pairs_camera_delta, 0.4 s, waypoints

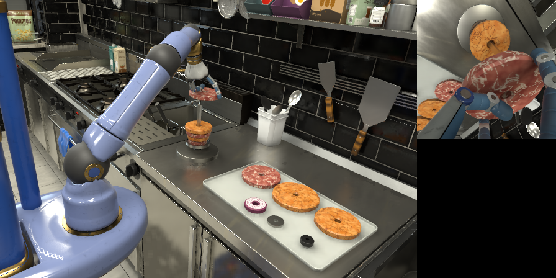R -34 -174 1330, 12 80 59, 60 -53 60, 104, tips 0 25 107, 69 34 148, -70 34 147. Base. Camera 673, 6 -91 -41

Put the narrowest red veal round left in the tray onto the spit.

position x=-20 y=-11 z=+18 rotation rx=+0.2 ry=-0.2 rz=-0.2 grip=-15 thumb thumb_x=+0 thumb_y=+0 thumb_z=+1 index index_x=-20 index_y=-3 index_z=+4 middle middle_x=+20 middle_y=-3 middle_z=+4 | base forward=+0 left=+0 turn_left=+0.0
